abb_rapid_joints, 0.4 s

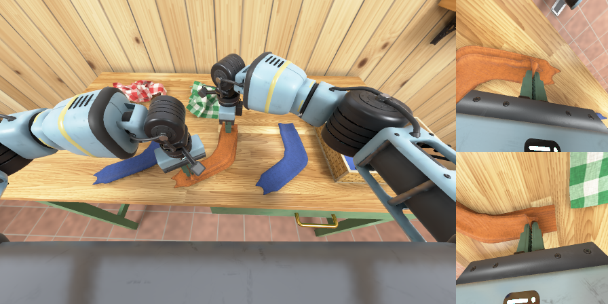R joints 114 3 -86 59 -98 90 -28, 599 -1 834, 0 0 -100, 99 -10 0, 3. L joints 111 35 -88 119 -98 91 -69, 421 117 834, 0 -1 -100, -46 89 -1, 3. Torso joints 358. Base. Head 0 55. Camera 203 0 1247, 57 0 -82, 0 -100 0
T_ROB_R: MoveAbsJ [113.6,3.0,-86.3,59.5,-97.8,89.6,-27.8], vmax, fine, tool0;
T_ROB_R: g_MoveTo 3.4;
T_ROB_L: MoveAbsJ [111.0,35.5,-87.7,119.4,-98.3,90.6,-69.1], vmax, fine, tool0;
T_ROB_L: g_MoveTo 2.9;
Set_torso [357.6];
Set_base [0.0,0.0,0.0];
Set_head [0.1,55.0];

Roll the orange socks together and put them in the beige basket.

T_ROB_R: MoveAbsJ [112.5,2.4,-86.8,58.3,-98.4,88.5,-28.2], vmax, fine, tool0;
T_ROB_R: g_MoveTo 0.0;
T_ROB_L: MoveAbsJ [109.7,35.8,-88.6,118.8,-100.0,89.5,-69.9], vmax, fine, tool0;
T_ROB_L: g_MoveTo 0.0;
Set_base [0.1,0.0,0.0];
